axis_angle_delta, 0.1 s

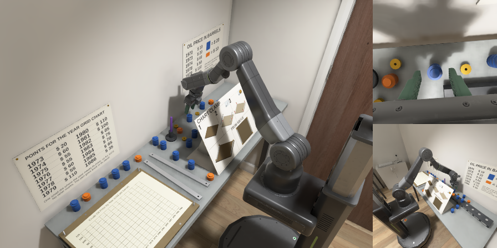R 684 -186 69, 26 0 -97, 1 -100 1, 50. Base. Camera -81 882 1011, 46 -63 -62, -80 -60 1

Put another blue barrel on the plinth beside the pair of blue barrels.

position: 0.1 0.0 -0.5; rotation: 0.21 0.42 -0.88 0.3
base: 0.0 0.0 0.0
